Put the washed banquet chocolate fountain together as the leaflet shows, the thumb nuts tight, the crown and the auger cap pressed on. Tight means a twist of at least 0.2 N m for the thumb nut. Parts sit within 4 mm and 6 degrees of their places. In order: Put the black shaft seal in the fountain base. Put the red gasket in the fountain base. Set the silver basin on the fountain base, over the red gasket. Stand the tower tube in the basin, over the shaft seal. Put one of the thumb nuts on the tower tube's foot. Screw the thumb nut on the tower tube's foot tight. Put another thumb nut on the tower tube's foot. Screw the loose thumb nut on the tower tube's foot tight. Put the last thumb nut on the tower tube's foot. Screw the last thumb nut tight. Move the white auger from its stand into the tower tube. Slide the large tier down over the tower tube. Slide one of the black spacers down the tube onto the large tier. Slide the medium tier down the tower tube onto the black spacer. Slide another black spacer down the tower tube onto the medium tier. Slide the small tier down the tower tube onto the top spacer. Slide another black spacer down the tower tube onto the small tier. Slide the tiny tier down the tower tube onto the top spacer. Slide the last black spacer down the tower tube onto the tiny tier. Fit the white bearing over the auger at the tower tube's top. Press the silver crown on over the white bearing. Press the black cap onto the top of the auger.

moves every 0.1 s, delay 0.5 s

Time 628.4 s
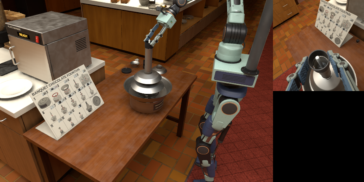C533 R520620562441571461446501584051e640539612

R500505500
R500504500
R500504500
R500504500
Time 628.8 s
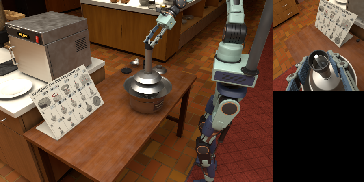C533 R520621562441571461446501584051e639539612

R500504500
R500504500
R500504500
R500504500
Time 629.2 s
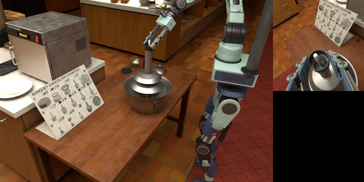C533 R520623562441571461446501584051e638540613

R500504500
R500504500
R500504501
hold
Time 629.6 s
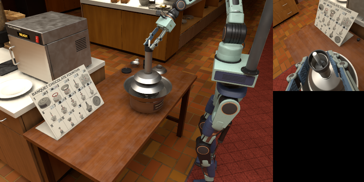C533 R520625562441571461446501584051e637540613

hold
R500500500
hold
hold
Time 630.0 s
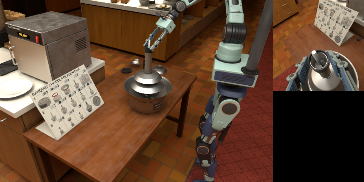C533 R520627562441571461446501584051e637540613

R500502500
R500505500
R500506500
R500506500
R500505500
R500505500
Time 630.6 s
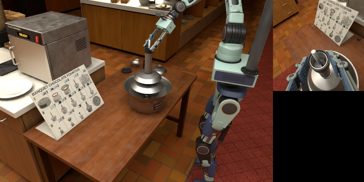C533 R520628562441571462446501584051e636540613

R500506500
R500506500
R500506500
R500506500
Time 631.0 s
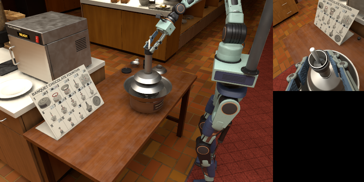C533 R520630562441571461446501584051e635541614

R500506500
R500505500
R500505500
R500506500
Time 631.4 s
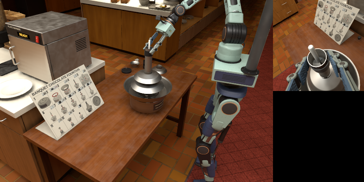C533 R520633562441571461446501584051e634541614

R500506500
R500505500
R500505500
R500505500
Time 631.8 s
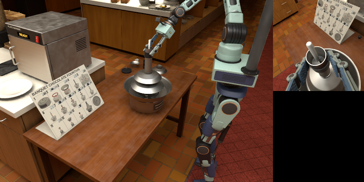C533 R520635562441571461446501584051e632541615

R500506500
R501506500
R501506500
R500505500
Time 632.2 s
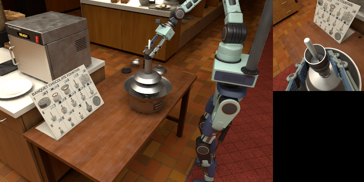C533 R520638562441571461446501584051e631542615

R500505500
R500506500
R500506500
R500505500
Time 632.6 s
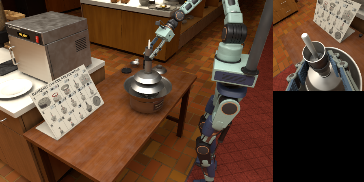C533 R520640562441571461446501584051e629542615

R500505500
R500506500
R500506500
R500505500
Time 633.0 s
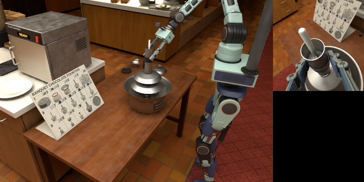C533 R520643562441571461446501584051e628543616

R500505500
R500505500
R500506500
R501506500
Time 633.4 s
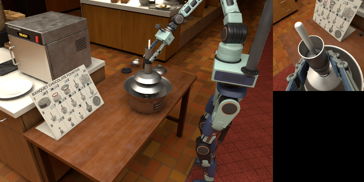C533 R520645562441571461446501584051e626544616

R500505500
R500505501
R500506501
R500506500
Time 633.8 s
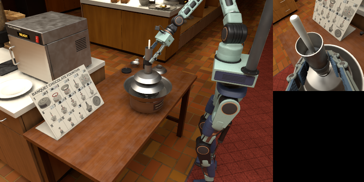C533 R520648562441571461446501584051e624544617

R500506500
R500505500
R500505500
R500506500
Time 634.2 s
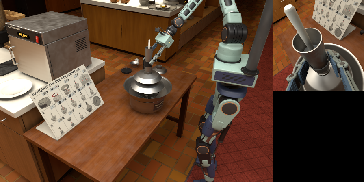C533 R520650562441571461446501584051e623545617

R500506500
R500505500
R500505500
R500506500
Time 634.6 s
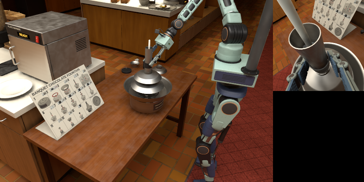C533 R520653562441571461446501584051e621546617

R500506500
R500505500
R500504500
R500503500
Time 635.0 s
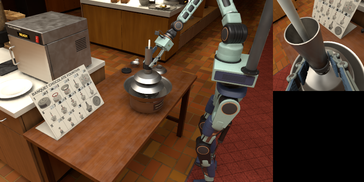C533 R520655562441571461446501584051e619547618

R500503500
R500503500
R500503500
R500503500
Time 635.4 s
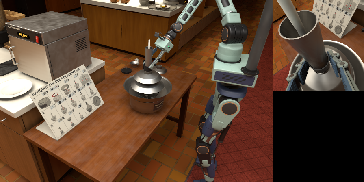C533 R520657562441571461446501584051e617547618

R500503500
R501504500
R500500500
hold
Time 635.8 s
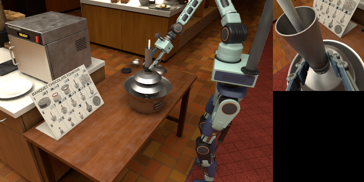C533 R520659562441571462446501584051e616548618

hold
hold
hold
hold
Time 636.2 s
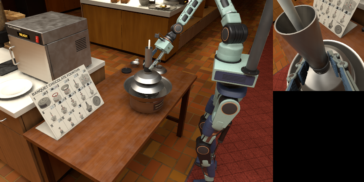C533 R520659562441571461446501584051e617548618

R500500500500500500521
hold
hold
hold
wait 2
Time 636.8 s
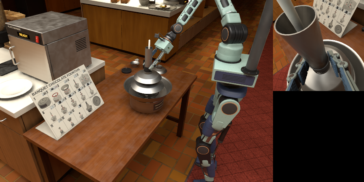C533 R520659562441571462446501584052e616548618

hold
hold
R502499501
R504497502
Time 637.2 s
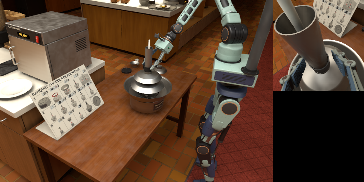C533 R520659562441571462446501584072e616548618

R506494504
R508491506
R511488508
R514487510
R514486513500501500500
R511487517500502500500
R506489521500503500500
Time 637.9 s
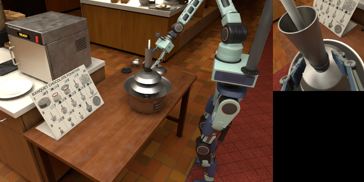C533 R522657563441571462446501584072e621547619

R502491526500505500500
R497496531500508499500
R494501534500510499500
R494506538500511500500
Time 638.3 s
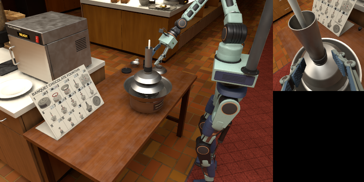C533 R528651568440571463447501585072e635547620

R497509541500512500500
R501512542500513500500
R504515543501515500500
R508517545501515500500
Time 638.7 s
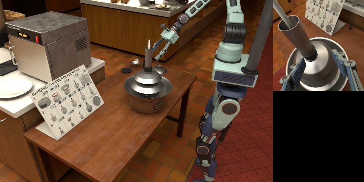C533 R528648580438572468456501590072e641547619

R510518544500515500500
R511519544500515500500
R511519544501515500500
R511519544501515499500
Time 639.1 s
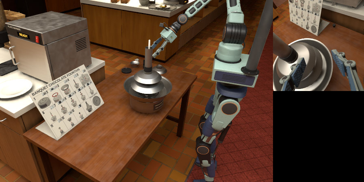C533 R527653598433572480473502596072e642547619

R512520544501515499503
R512520543500514500503
R511521540500513500495
R511522539501512499500
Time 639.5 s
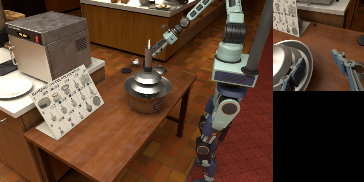C533 R531661617430571495495502600072e641548620

R510524536501511499500
R511525535500510500500
R512526535500510500500
R511526534501510499500
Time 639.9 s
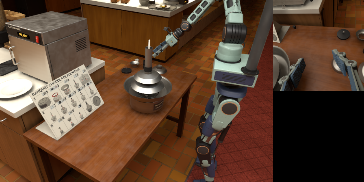C533 R536670636431571510516502599075e639552623

R510525533501509499500
R510525533500509500500
R511525534500510500500
R511526533500510500500
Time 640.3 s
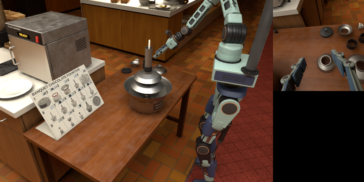C533 R541680652433571521532502595069e637560628

R510525532501509500500
R511525530501508499500
R509524527500508499500
R507525522500507500500
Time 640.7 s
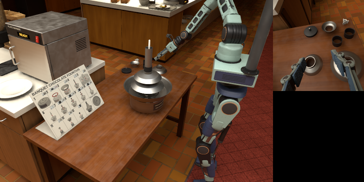C533 R546692667437572530545502590069e635569632

R505524516500505500500
R504520510
R502516505
R501512502501501500500
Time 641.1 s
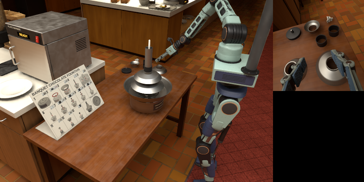C533 R550703680442572538555501583069e633579636

R500509500
R500505500
hold
hold
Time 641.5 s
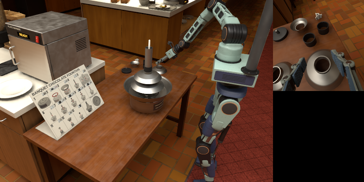C533 R552712687444572541560501580069e632588638

hold
R500500500500500500494
R500502499e502504501
R499505499
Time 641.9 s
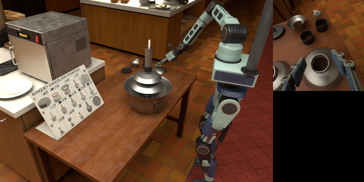C533 R552716687444572542561501579069e632590638

R499506500
R499506499
R500505499
R500505499
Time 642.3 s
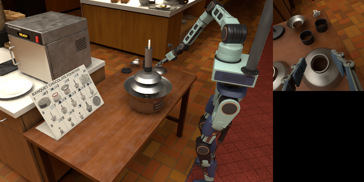C533 R552716687444572542561501579064e632591638

R499506500
R499505500
hold
hold
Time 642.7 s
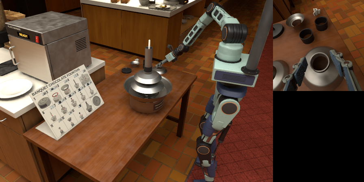C533 R552718686444572542561501579063e632593639

hold
R500500500500500500474
hold
hold
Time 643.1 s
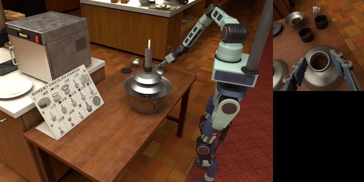C533 R552720686444572542561501579063e631595639

hold
hold
hold
hold
hold
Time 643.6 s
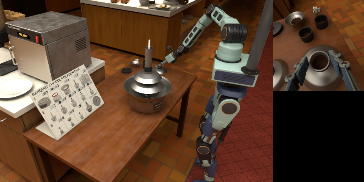C533 R552720686444571542561501579052e631595639

R500499500
R500498500
R500496500
R500494500
R500491500
R500489500
R499485500
R499483498
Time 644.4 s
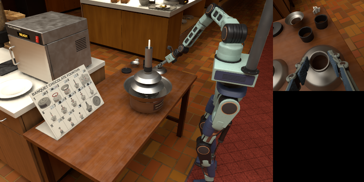C533 R552720686444572542561501579052e631594639

R498480496500499500500
R497479493500498500500
R496475491500498500500
R495473488500497500500
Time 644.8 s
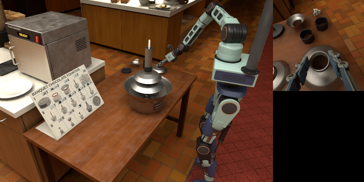C533 R552716686444572542561501579052e631590638

R494471485500496500500
R494471483500496500500
R493470482500495500500
R492470480500495501500
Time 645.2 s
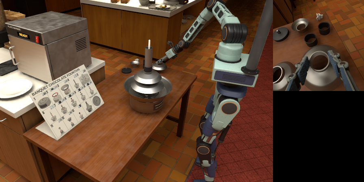C533 R551707684444572541559501580052e631581636

R492469479500495501500
R492469479500494500500
R491469480499494500500
R492470480499495500500
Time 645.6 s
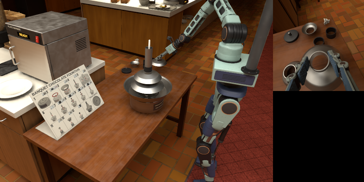C533 R548695677442572538555500583052e631568632

R492470480500495501500
R491469480500495501500
R492469480500495500500
R492470480500494500500
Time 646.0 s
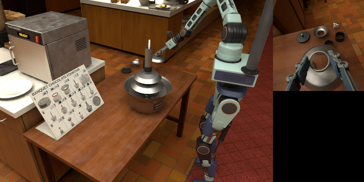C533 R545681668439572533548500588052e633557627

R492470479500494501500
R493470480500495501500
R492469480500495500500
R491469478500494500500
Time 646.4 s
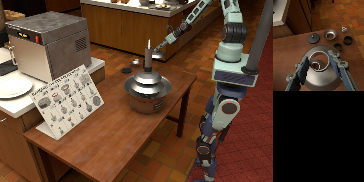C533 R541668660436572528542501591052e635547620

R491470478500494501500
R492471477500493501500
R492472476500491501500
R492472476500490501500
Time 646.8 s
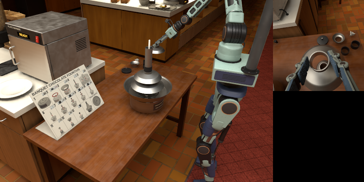C533 R538655650434572523534501594052e639539612

R492473476500489501500
R492475475499488500500
R492476473499487500500
R493475472500486501500e515509503
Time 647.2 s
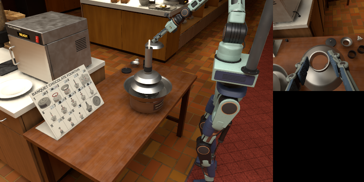C533 R534642640433572517525501597052e645534606

R493476471500486501500
R492476471500486501500
R491476472499486501500
R492476472499486501500
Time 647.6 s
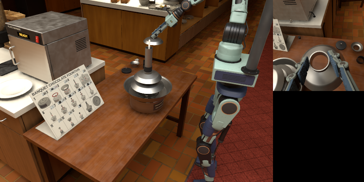C533 R531630629431572505508501600052e653536606

R493476472499486501500
R493476471500486500500
R493477471500486500500
R494478471500487501500
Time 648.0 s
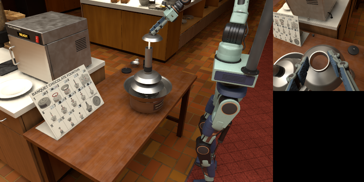C533 R528620617431572491487500599052e657539608

R494481471499489501500
R495483471499490500500
R495486470500492500500
R496489470500494500500
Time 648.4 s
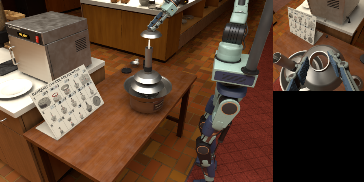C533 R525609604435572476467501594052e655542612

R497493469500496501500
R497496470500497501500
R498499470
R498501470
